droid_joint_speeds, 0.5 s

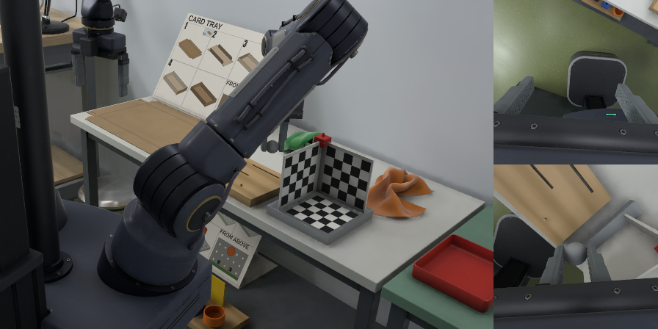R joints 16 37 36 91 -43 70 3, 497 -175 138, 0 0 -100, 54 -84 0, 28. L joints -24 8 -12 106 -19 72 19, 384 204 230, 0 0 -100, 0 -100 0, 110. Torso joints 481. Camera -617 -612 660, 82 37 -43, 44 -90 7

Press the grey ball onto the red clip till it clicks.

[0.19, 0.05, 0.17, -0.49, -0.03, 0.40, -1.37, 1.00, 0.00, 0.00, 0.00, 0.00, 0.00, 0.00, 0.00, 0.00, 0.000]
